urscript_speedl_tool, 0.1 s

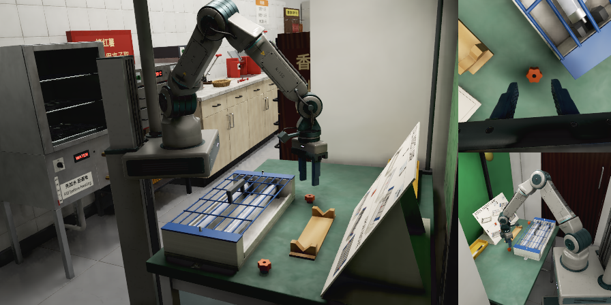R 213 421 1104, -1 100 -1, -48 0 88, 47. Base. Camera 485, -2 28 96, 100 7 0

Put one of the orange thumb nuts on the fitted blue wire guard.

speedl(in_tool([-0.006, -0.002, 0.006, -0.04, -0.05, 0.10]), a=5)
rq_move(147)
set_base([0.000, 0.000, 0.00])
